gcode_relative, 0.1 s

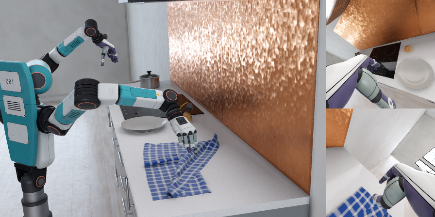R 152 -803 1066, 0 -19 -98, -54 -83 16, 16, tips 15 23 122, 15 72 123, 6 36 87, -9 32 79, -18 32 70. L 560 -54 1314, 0 0 -100, -100 0 0, 93, tips 15 10 122, 21 -103 119, 4 -105 123, -13 -106 119, -28 -102 98. Camera -1073 -1524 1615, 79 55 -26, 56 -83 -5

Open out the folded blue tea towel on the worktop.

T1 G91 G1 X-12.7 Y6.6 Z-13.3 A1.6 B-0.2 C-2.2 S16.2
